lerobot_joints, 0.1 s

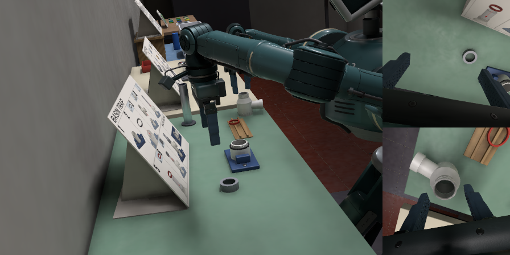R joints -58 69 82 108 -95 114 -126, 245 -562 102, 1 -1 -100, 84 53 0, 56. L joints 116 26 -95 87 -67 98 -118, 463 92 205, 0 0 -100, 0 -100 0, 110. Torso joints 305. Base. Camera 580 1056 569, -7 -94 -34, -98 13 -15
{"right_j1.pos": -58.0, "right_j2.pos": 68.7, "right_j3.pos": 81.8, "right_j4.pos": 108.0, "right_j5.pos": -94.6, "right_j6.pos": 114.0, "right_j7.pos": -125.8, "right_grip.pos": 51, "left_j1.pos": 116.1, "left_j2.pos": 25.6, "left_j3.pos": -94.8, "left_j4.pos": 87.3, "left_j5.pos": -66.7, "left_j6.pos": 97.7, "left_j7.pos": -117.7, "left_grip.pos": 100, "t1.pos": 304.8, "forward.pos": 0.0, "left.pos": 0.0, "turn_left.pos": 0.0}

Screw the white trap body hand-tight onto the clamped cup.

{"right_j1.pos": -56.6, "right_j2.pos": 66.7, "right_j3.pos": 78.7, "right_j4.pos": 109.4, "right_j5.pos": -96.0, "right_j6.pos": 112.5, "right_j7.pos": -127.8, "right_grip.pos": 51, "left_j1.pos": 116.1, "left_j2.pos": 25.6, "left_j3.pos": -94.8, "left_j4.pos": 87.3, "left_j5.pos": -66.8, "left_j6.pos": 97.7, "left_j7.pos": -117.7, "left_grip.pos": 100, "t1.pos": 304.7, "forward.pos": 0.1, "left.pos": 0.0, "turn_left.pos": 0.0}
